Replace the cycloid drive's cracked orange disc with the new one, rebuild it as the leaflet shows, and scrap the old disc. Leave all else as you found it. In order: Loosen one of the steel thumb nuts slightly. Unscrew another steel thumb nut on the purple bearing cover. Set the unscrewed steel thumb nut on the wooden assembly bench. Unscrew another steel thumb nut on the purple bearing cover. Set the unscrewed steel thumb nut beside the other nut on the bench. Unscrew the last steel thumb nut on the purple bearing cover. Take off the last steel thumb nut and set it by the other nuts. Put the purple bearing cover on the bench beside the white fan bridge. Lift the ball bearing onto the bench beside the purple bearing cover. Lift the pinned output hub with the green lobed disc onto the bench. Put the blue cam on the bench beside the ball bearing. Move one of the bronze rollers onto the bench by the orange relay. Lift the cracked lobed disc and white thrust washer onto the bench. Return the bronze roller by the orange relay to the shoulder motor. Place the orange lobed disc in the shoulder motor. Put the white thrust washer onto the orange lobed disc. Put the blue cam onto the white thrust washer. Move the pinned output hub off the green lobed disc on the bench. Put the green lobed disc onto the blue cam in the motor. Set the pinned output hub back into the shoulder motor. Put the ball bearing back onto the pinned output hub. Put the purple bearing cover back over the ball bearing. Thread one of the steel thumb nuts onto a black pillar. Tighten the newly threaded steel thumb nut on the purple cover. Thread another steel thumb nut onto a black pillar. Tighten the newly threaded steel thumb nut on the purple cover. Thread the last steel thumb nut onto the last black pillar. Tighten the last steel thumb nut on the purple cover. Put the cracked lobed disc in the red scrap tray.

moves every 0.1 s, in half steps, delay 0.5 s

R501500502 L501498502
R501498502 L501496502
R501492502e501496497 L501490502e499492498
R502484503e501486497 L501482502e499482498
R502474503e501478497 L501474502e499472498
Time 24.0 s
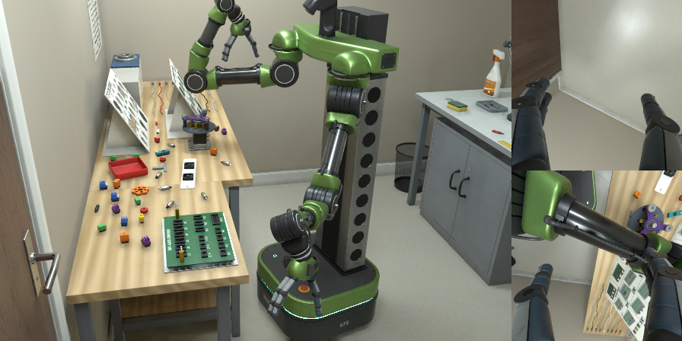C526 R485621784500600500410500457126t500425646i512574647m488574647e438645779 L528734519485588454587533535126t500575645i512426647m488426647e554703614

R502468503e501470497 L501466502e500466500
R501460502e501462497 L501458502e499458498
R503452501e499454496 L501450502e499452498
R503442501e499446496 L503442501e498448497
R503438501e498442497 L503438501e498446497
R501442502e499444498 L503440501e498446497
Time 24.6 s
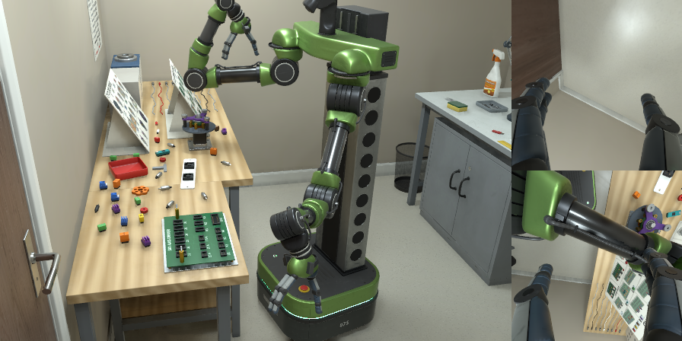C526 R484619784500600500410500457126t500425646i512574647m488574647e438643779 L528731519485588455588533535126t500575645i512426647m488426647e554701614

R502448503e501450497 L501446502e499448498
R502452503e501454497 L501450502e499450498
R502452503e501454497 L501450502e499450498
R501450502e501452497 L501448502e499450498
R501450502e501454497 L501450502e499450498
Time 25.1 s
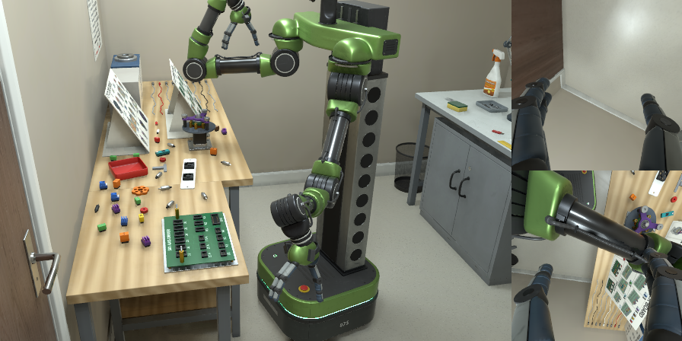C526 R485607784500600500410500457126t500425646i512574647m488574647e438631779 L528720519485588454588533535126t500575645i512426647m488426647e554691614

R501452502e501456497 L501452502e497450499
R501452502e501454497 L501450502e497450499
R502452503e501454497 L501450502e499450498
R502452503e501454497 L501450502e499450498
R504452502e501456497 L501450502e499450498
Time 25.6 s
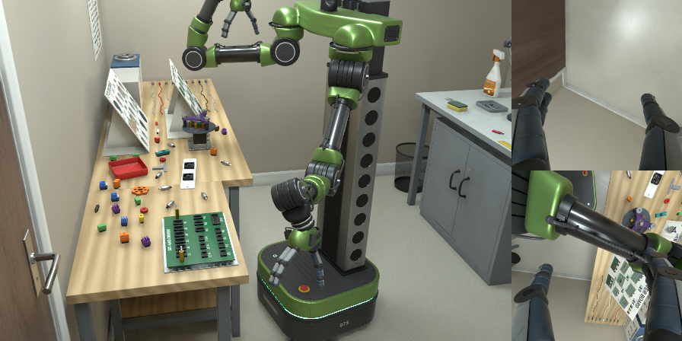C526 R485596784500600500410500457126t500425646i512574647m488574647e438620779 L528709519485588455588533535126t500575645i512426647m488426647e554679614

R503452501e499456496 L501452502e499450498
R501450502e499452496 L501448502e499450498
R501450502e499452496 L501448502e499450498
R502450503e501454497 L501448502e499450498
R502452503e501454497 L501450502e499450498
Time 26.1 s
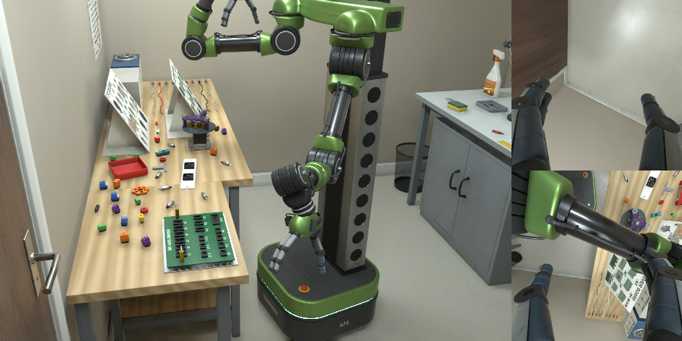C526 R484585784500600500410500457126t500425646i512574647m488574647e438609779 L528698519485588455588533535126t500575645i512426647m488426647e554668614

R502452503e501456497 L501452502e499450498
R501454502e499456496 L501452502e499450498
R501452502e499454496 L501450502e499450498
R503452501e499454496 L501450502e499450498
R504450502e501452497 L501448502e499450498
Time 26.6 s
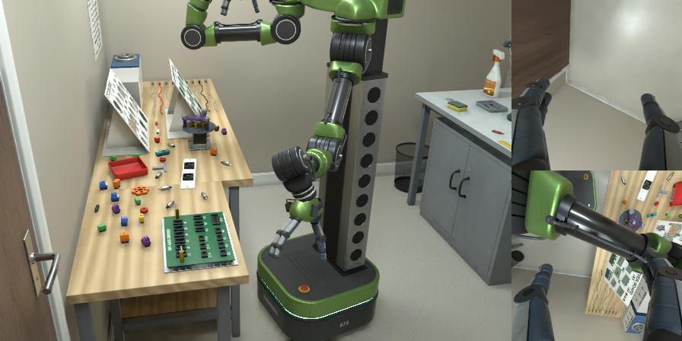C526 R484574784500600500410500457126t500425646i512574647m488574647e438598779 L528687519485588455588533535126t500575645i512426647m488426647e554657614

R504452502e501456497 L501450502e499450498
R502452503e501456497 L501450502e499450498
R502452503e501456497 L501452502e499450498
R501452502e501456497 L501452502e499450498
R501452502e499454496 L503450501e499450498
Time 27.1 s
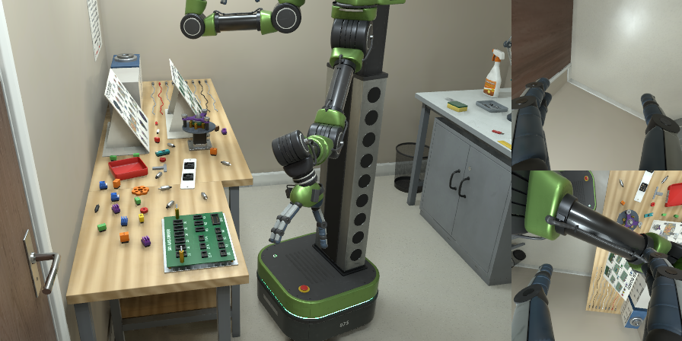C526 R484563784500600500410500457126t500425646i512574647m488574647e438587779 L528676519485588455587533535126t500575645i512426647m488426647e554647614

R501452502e499454496 L503450501e499450498
R502452503e501456497 L503450501e499450498
R502452503e501456497 L502450503e498450501
R502450503e501454497 L502450503e498448501
R502452503e499454496 L502450503e498448501
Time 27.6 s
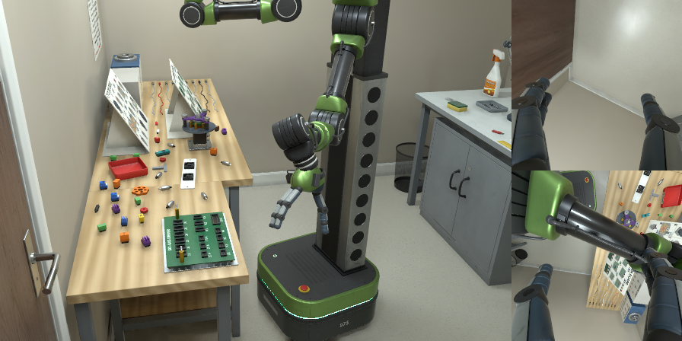C526 R485552784500600500410500457126t500425646i512574647m488574647e438576779 L528665519485588455587533535126t500575645i512426647m488426647e554636614

R504456502e501460494 L501456502e498448501
R504464502e502468496 L501464502e498454501
R501474502 L501472502e498466501
R501482502 L501480502e497480499
Le499490498
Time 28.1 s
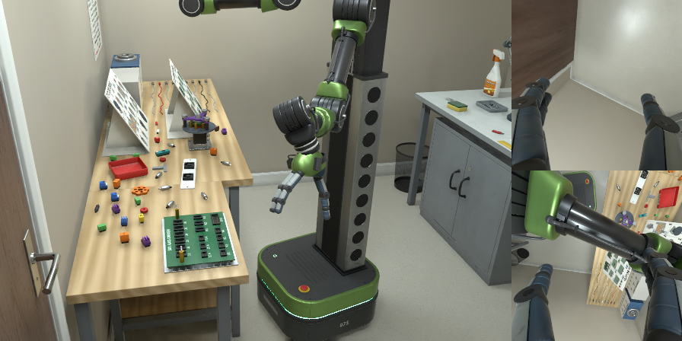C526 R484541784500600500410500457126t500425646i512574647m488574647e438566779 L528654519485588455587533535126t500575645i512426647m488426647e554625614

hold
hold
hold
hold
R502500506
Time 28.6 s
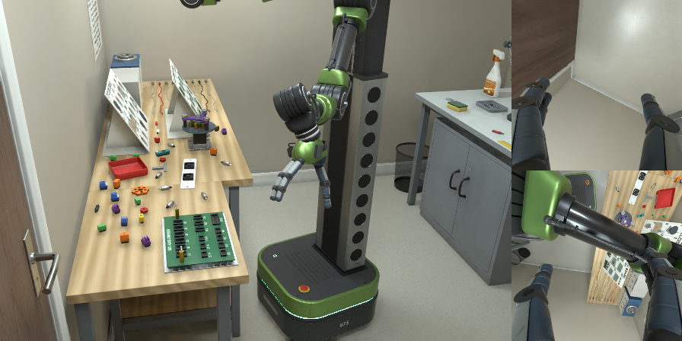C526 R484534784500600500410500457126t500425646i512574647m488574647e438558779 L528647519485588455587533535126t500575645i512426647m488426647e554616614

R500504510503496498500
R496508515505492494500
R493512522510488490500
R489518530515484487500
R485524537519480485500
R476528543522474482500
R470534548525470480500
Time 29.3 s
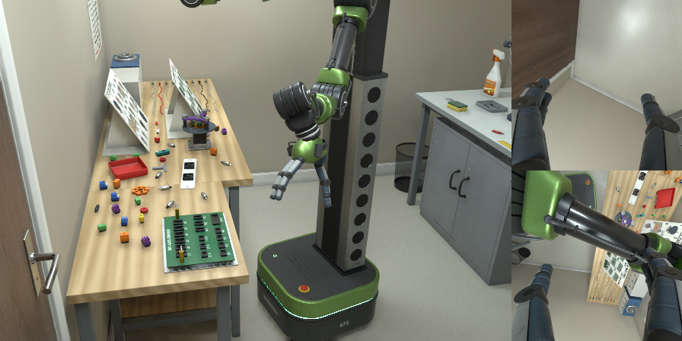C526 R484534784501600501410501456126t500425646i512574647m488574647e438558779 L528646519485588455587533535126t500575645i512426647m488426647e554616614

R459538550527464479500
R450544551530458479500
R439550549528452481500
R429558545528446481500
R419568537526442482500
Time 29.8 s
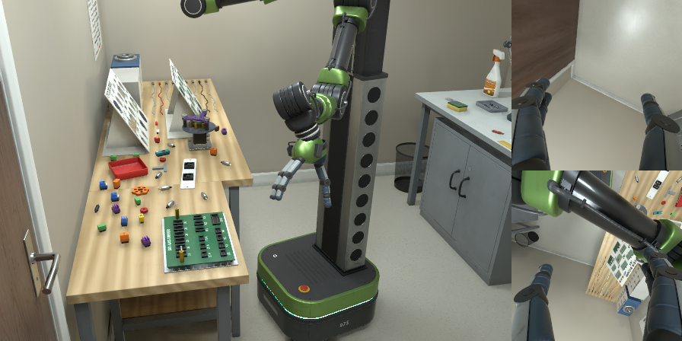C526 R481538791510599513418516446126t500425646i512574647m488574647e440569776 L528647519485588455588533535126t500575645i512426647m488426647e554616614

R409578527525438483500
R404590516521434485500
R401604501515430487500
R401618483508428487500
R408630466501428487500
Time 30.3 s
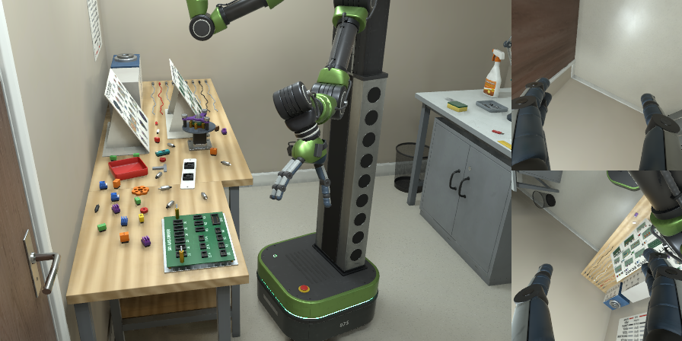C526 R469549802518591538443541428126t500425646i512574647m488574647e449591769 L528646519485588455588533535126t500575645i512426647m488426647e554616614

R419640449495428486500
R434650436489430488500
R450656425484432487500
R472660417478436486500
R492658411473440485500
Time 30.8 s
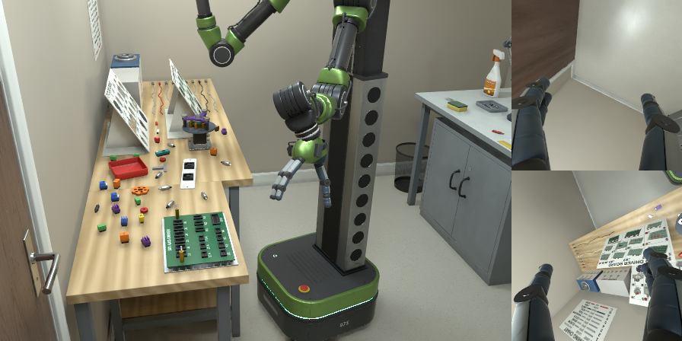C526 R447569805505582557490557418126t500425646i512574647m488574647e468615763 L528646519485588455588533535126t500575645i512426647m488426647e554616614

R512652409469448483500
R529644409467454481500
R543632414469458480500
R555620421469464480500
R560604429470470482500
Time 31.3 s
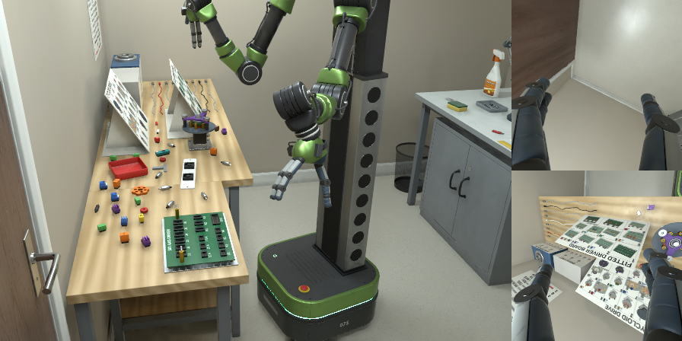C526 R432603790487587548539549422126t500425646i512574647m488574647e496633763 L528647519485588455587533535126t500575645i512426647m488426647e554616614

R560588439471476483500
R558572450474480484500
R552558459480486485500
R543544470484490487500
R532530480489492491500
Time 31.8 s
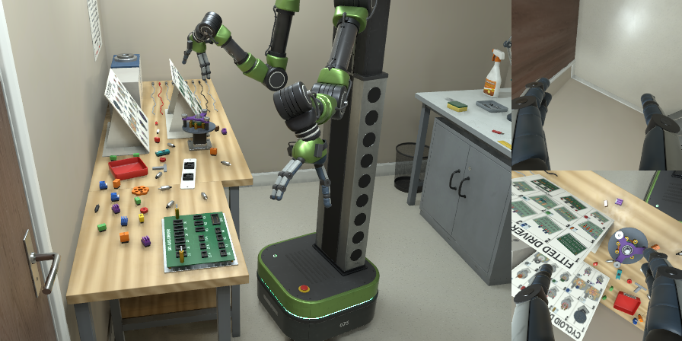C526 R438635770488597522571524433126t500425646i512574647m488574647e521640768 L528647519485588455587533535126t500575645i512426647m488426647e554616614

R519516489
R509506496496498498500
hold
hold
hold
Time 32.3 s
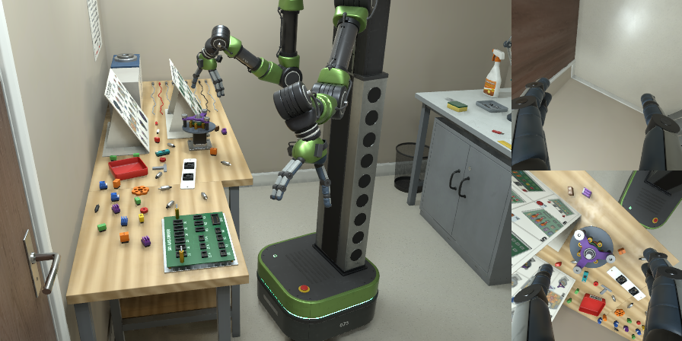C526 R451651757498600504581504442126t500425646i512574647m488574647e535640773 L528647519485588455587533535126t500575645i512426647m488426647e554616614

hold
R501498504
R502498506
hold
hold
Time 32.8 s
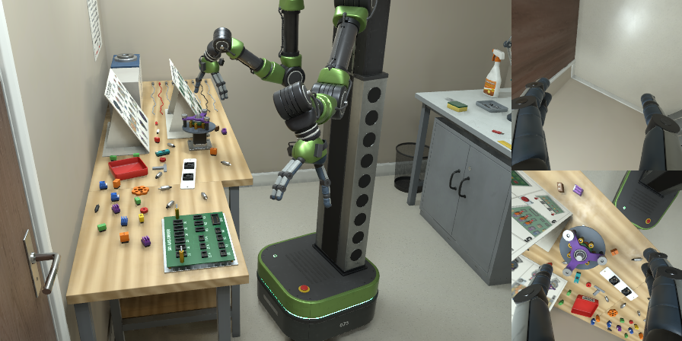C526 R453653756500600500583500444126t500425646i512574647m488574647e537640774 L528647519485588455587533535126t500575645i512426647m488426647e554616614

hold
R499502503t500506500i500494500m500494500
R500504500500498500500t500512500i500488500m500488500
R501508497500496500500t500511500i500489500m500489500
R500512493500494500500t500511499i500490499m500490499
R498518490498494501500t500511500i500489500m500489500
R495522486498492501500t500511500i500489500m500489500
R494526485500492500500t500512500i500488500m500488500
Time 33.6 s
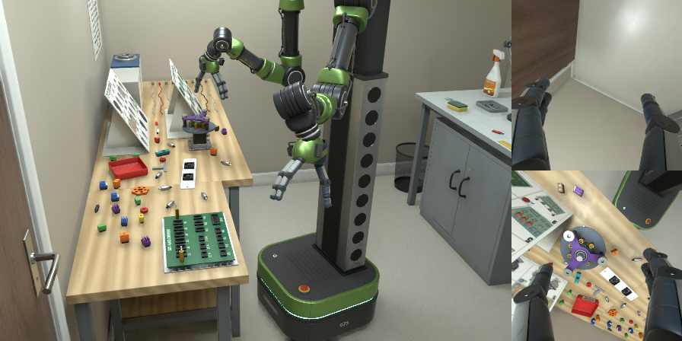C526 R453653756500600500583500444126t500427646i512572647m488572647e537640774 L528647519485588455587533535126t500575645i512426647m488426647e554616614

R493530483500490500500t500511500i500489500m500489500
R494532480500488500500t500511500i500489500m500489500
R494532480500488500500t500512500i500488500m500488500
R494528480498490501500t500512500i500488500m500488500
R495524482498490501500t500504500i500497500m500497500
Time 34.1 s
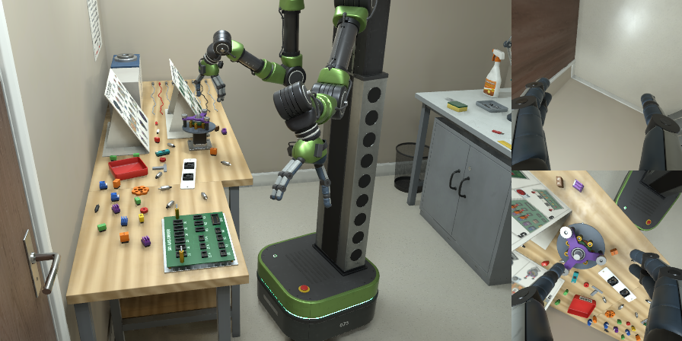C526 R452656754500600500585500447091t500445646i512553647m488553647e538640775 L528647519485588455587533535126t500575645i512426647m488426647e554616614

R495520486t500512498i500491499m500491499
R496516491500494500500t500504500i500496500m500496500
R498512494500496500500t500502500i500498500m500498500
R501508497t500516495i500486497m500486497
R500504500498498501500t500501500i500499500m500499500
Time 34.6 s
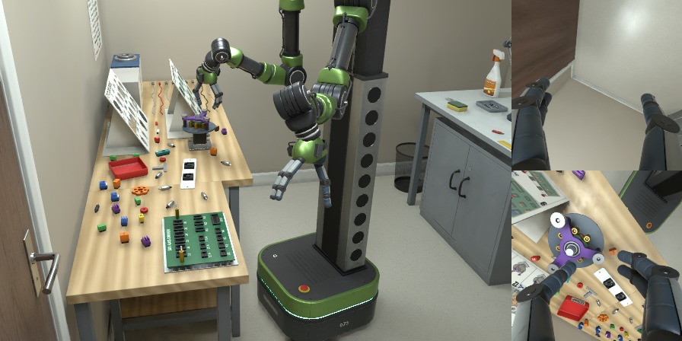C526 R451663749500600501589500454056t500463646i512536647m488536647e539640775 L528647519485588455587533535126t500575645i512426647m488426647e554616614

Rt500497501
Ri500505501m500505501
hold
hold
hold
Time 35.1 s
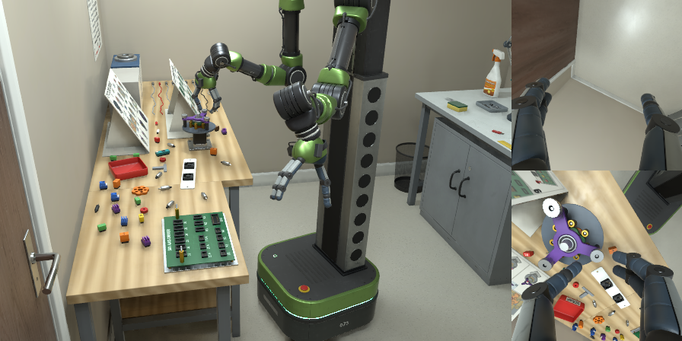C526 R450667746500600501591500458039t500473645i512528646m488528646e538640775 L528647519485588455587533535126t500575645i512426647m488426647e554616614

R501500502500498500500
R499502503500496500500
R499504503500494500500
R499504503500492500500
R499506503500488500500
R499508503500486500500
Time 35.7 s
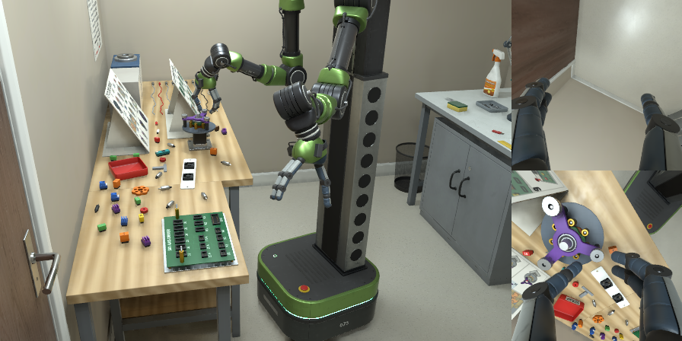C526 R450667746500600500591500459042t500470646i512529646m488529646e539640776 L528647519485588455587533535126t500575645i512426647m488426647e554616614

R501510504500486500500
R499510503500484500500
R499510503500482500500
R499512503498482501500
R502514503498484501500
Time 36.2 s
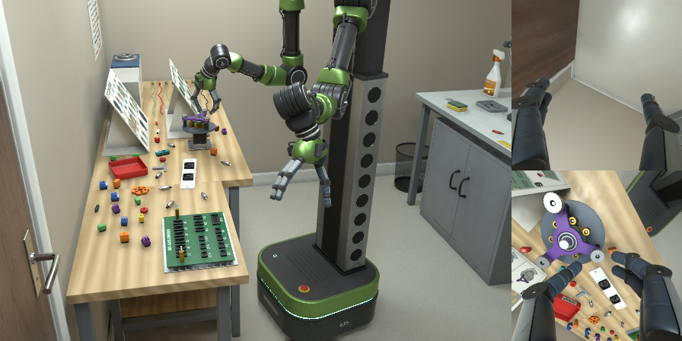C526 R449668746500600500594500465042t500470646i512529646m488529646e539640776 L528647519485588455587533535126t500575645i512426647m488426647e554616614

R501518504
R499520503500494500500
R499520503
R501518502
R501514502
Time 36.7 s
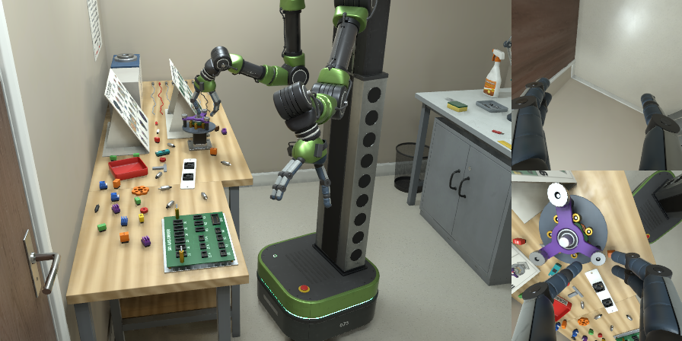C526 R449671746500600500597500477042t500470646i512529646m488529646e541640776 L528647519485588455587533535126t500575645i512426647m488426647e554616614

R501510502
hold
hold
hold
Rt500504500i500496500m500496500
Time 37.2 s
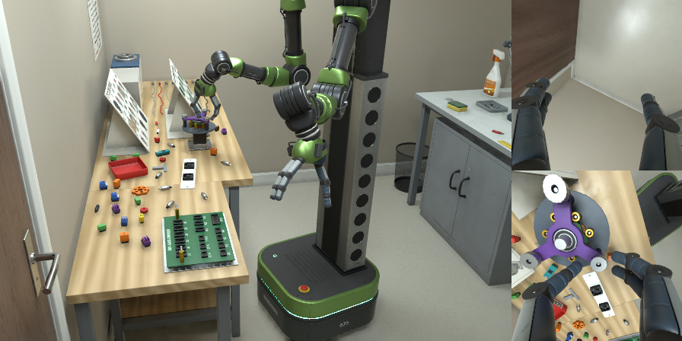C526 R449675746500600500598500481042t500470646i512529646m488529646e543639777 L528647519485588455587533535126t500575645i512426647m488426647e554616614

Rt500505500i500495500m500495500
Rt500505500
Rt500505500i500495500m500495500
Rt500505500i500496500m500496500
Rt500505500i500496500m500496500
Rt500505500i500496500m500496500
Rt500505500i500496500m500496500
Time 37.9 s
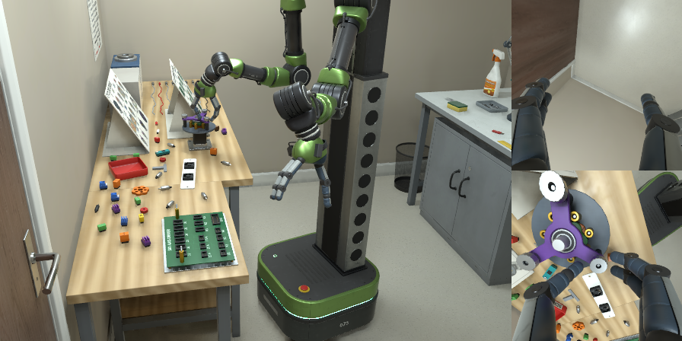C526 R449676746500600500598500481036t500473646i512526646m488526646e543639777 L528647519485588455587533535126t500575645i512426647m488426647e554616614

Rt500505500i500496500m500496500
Rt500501500i500495500m500495500
Rt500504498i500497499m500497499
Rt500512495i500492497m500492497
Rt500520491i500486494m500486494
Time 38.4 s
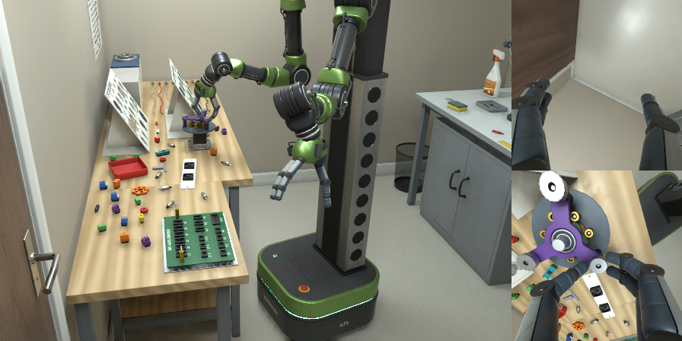C526 R449676746500600500598500481023t500480646i512520646m488520646e543639777 L528647519485588455587533535126t500575645i512426647m488426647e554616614

Rt500521490i500485494m500485494
Ri500485494m500485494
hold
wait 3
R502496503
hold
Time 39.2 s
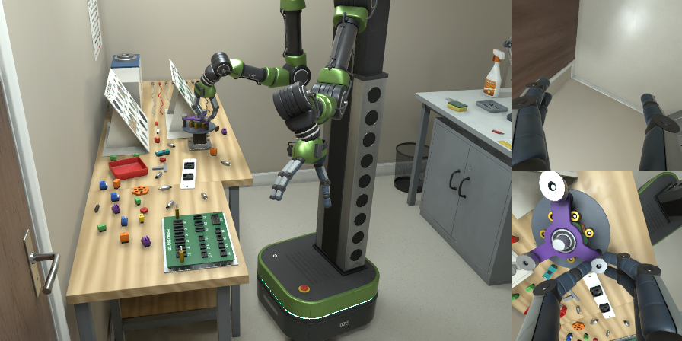C526 R449676746500600500598500481016t500484644i512517646m488517646e543639777 L528647519485588455587533535126t500575645i512426647m488426647e554616614

R502494503
R502492503
R502490503
R502488503
R502488503
R502486503
hold
R501488502
Rt500513494
R499498503
hold
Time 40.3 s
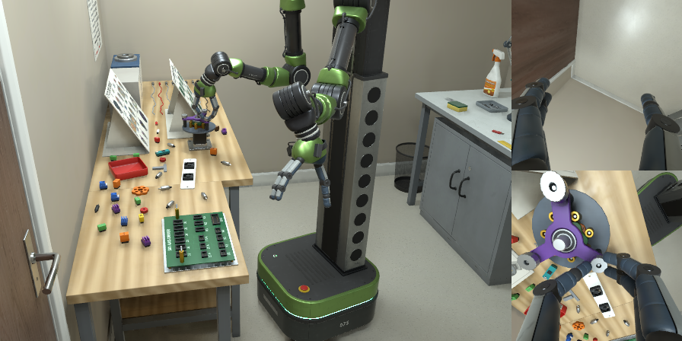C526 R449676746500600500598500481016t500484644i512517646m488517646e543639777 L528647519485588455588533535126t500575645i512426647m488426647e554616614

hold
hold
Rt500506497i500493497m500493497
Rt500493502i500504500m500504500
Rt500483503i500511501m500511501
Rt500481503i500513501m500513501
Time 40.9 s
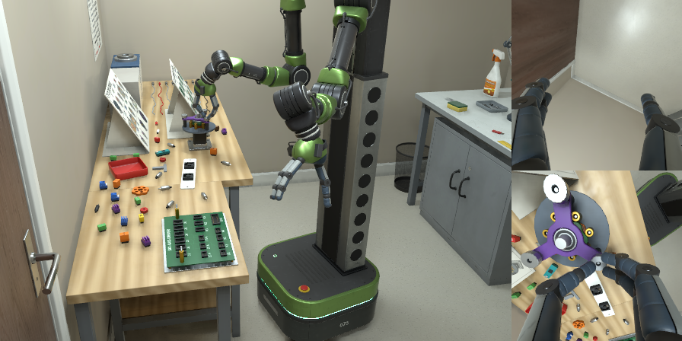C526 R449674746500600500598500481008t500490642i512515645m488515645e543639777 L528647519485588455587533535126t500575645i512426647m488426647e554616614

Rt500487502
Rt500495501i500504501m500504501
hold
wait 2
R501500502500502500500
R501500502500506500500
